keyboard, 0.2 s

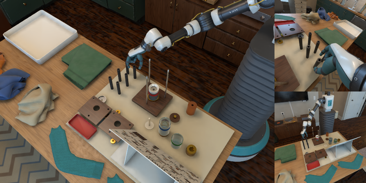R -52 1083 919, -5 94 -34, -99 0 15, 32, tips 15 14 125, 15 79 125, 6 44 74, -10 40 66, -22 39 59. Base. Camera 1199, -3 83 56, 100 3 0

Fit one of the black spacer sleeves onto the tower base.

> x5 thumb 0 3 0 index 0 -4 0 ring -1 1 0
